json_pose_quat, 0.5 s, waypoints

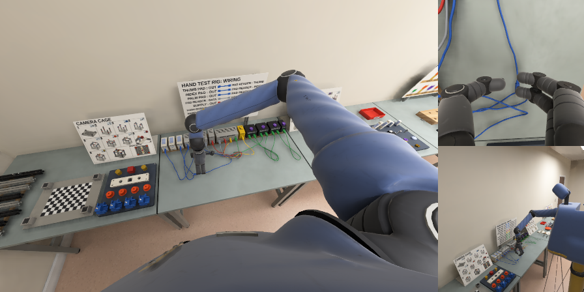R 611 -7 59, 0 0 -100, -99 14 0, 18, tips 0 -21 158, 15 20 160, -15 19 160. Base. Head -12 52. Camera 131 -20 883, 60 -13 -79, -21 -98 0
{"arm": {"position": [0.611, -0.007, 0.059], "rotation": [0.000, 0.655, -0.755, -0.002], "gripper": 0.018, "thumb": [0.000, -0.021, 0.158], "index": [0.015, 0.020, 0.160], "middle": [-0.015, 0.019, 0.160]}, "base": [0.000, 0.000, 0.000], "head": [-0.208, 0.907]}

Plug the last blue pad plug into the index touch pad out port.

{"arm": {"position": [0.594, 0.026, 0.026], "rotation": [0.001, 0.712, -0.702, 0.001], "gripper": 0.019, "thumb": [0.000, -0.022, 0.158], "index": [0.015, 0.019, 0.160]}}
